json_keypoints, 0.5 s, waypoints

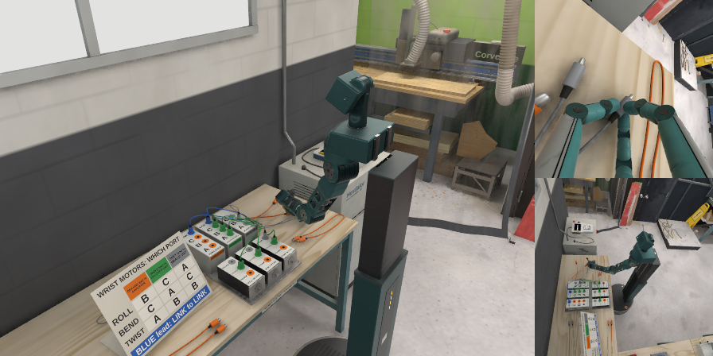R 439 -333 31, -43 -61 -67, -90 28 32, 10, tips 0 -16 152, 7 4 149, -14 8 152. Base. Camera -559 1183 1252, 56 -67 -48, -78 -63 -2
{"arm": {"points": [490.4, -259.6, 111.3, 452.8, -337.0, 26.3, 425.7, -328.7, 36.1], "thumb": [0.0, -16.0, 151.8], "index": [7.1, 4.1, 149.1], "middle": [-13.5, 7.8, 151.7]}, "base": [0.0, 0.0, 0.000]}

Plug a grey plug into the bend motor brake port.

{"arm": {"points": [490.6, -259.4, 115.4, 448.3, -335.5, 32.1, 430.2, -329.9, 38.6], "thumb": [0.0, -13.9, 150.8], "index": [8.6, 5.5, 149.9], "middle": [-10.3, 5.7, 150.5]}, "base": [-0.1, 0.0, 0.000]}
